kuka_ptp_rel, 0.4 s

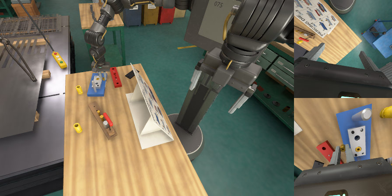R joints 74 62 -112 80 -53 -1 -117, 443 -546 939, 0 0 -100, 72 -70 0, 16. L joints 122 17 -103 97 -83 30 168, 511 132 1342, 0 0 -100, 0 100 0, 110. Torso joints 947. Base. Camera 845 163 1635, -52 -40 -76, -67 74 6

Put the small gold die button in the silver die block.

R: PTP_REL {A1 -1.11, A2 -5.97, A3 -0.77, A4 -15.60, A5 0.63, A6 7.79, A7 -6.48}
R: GRIP(0.5)
